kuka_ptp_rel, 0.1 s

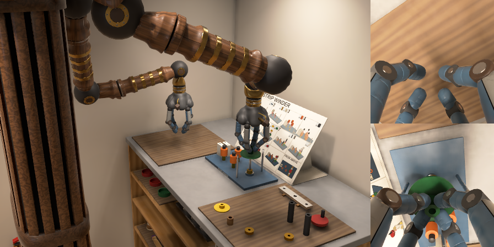R joints 20 67 -102 81 69 -75 -59, 683 5 139, 0 0 -100, -57 82 0, 14, tips 0 -17 177, 17 0 177, 0 17 177, -17 0 177. L joints 85 29 -89 105 30 -104 26, 551 392 108, 0 0 -100, -97 -25 0, 33, tips 0 26 178, 27 0 179, 0 -26 178, -27 0 179. Torso joints 604. Base. Camera -222 -1219 826, 41 83 -36, 89 -45 -1

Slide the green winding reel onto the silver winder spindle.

R: PTP_REL {A1 -0.16, A2 -0.38, A3 -0.10, A4 -0.56, A5 -0.24, A6 0.33, A7 -0.24}
R: GRIP(0.0)
